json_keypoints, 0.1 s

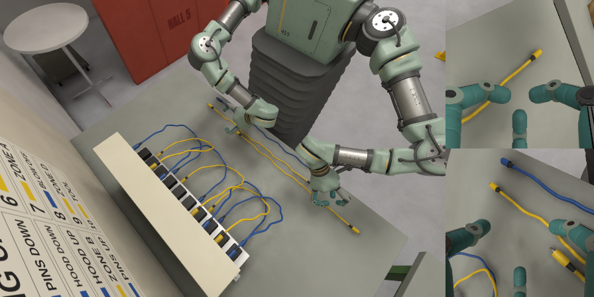R 359 -60 71, -1 -67 -74, 1 74 -67, 79, tips 0 -48 146, 41 24 146, -41 24 146. L 367 445 73, 1 67 -74, 1 74 67, 25, tips 0 20 133, 17 -10 133, -18 -10 132. Base. Camera 762 331 839, -31 -36 -88, -71 70 -3
{"right": {"points": [359.9, 20.7, 160.6, 358.8, -96.6, 104.7, 359.5, -22.7, 38.1], "thumb": [0.0, -47.8, 146.5], "index": [41.2, 23.9, 146.3], "middle": [-41.3, 24.0, 146.3]}, "left": {"points": [365.9, 364.9, 162.0, 366.8, 461.7, 87.6, 366.3, 428.5, 57.8], "thumb": [0.0, 20.4, 132.7], "index": [17.2, -9.9, 132.6], "middle": [-17.8, -10.3, 132.4]}, "base": [0.0, 0.0, 0.000]}

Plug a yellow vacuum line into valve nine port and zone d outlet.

{"right": {"points": [359.9, 16.7, 160.6, 358.8, -100.3, 104.3, 359.5, -26.2, 38.0], "thumb": [0.0, -47.6, 145.8], "index": [41.5, 24.0, 146.3], "middle": [-41.5, 24.3, 146.4]}, "left": {"points": [365.8, 360.9, 163.4, 366.6, 457.9, 89.4, 366.1, 425.0, 59.6], "thumb": [0.0, 20.5, 132.8], "index": [17.3, -9.9, 132.5], "middle": [-17.3, -10.7, 132.3]}, "base": [0.0, 15.7, 0.000]}
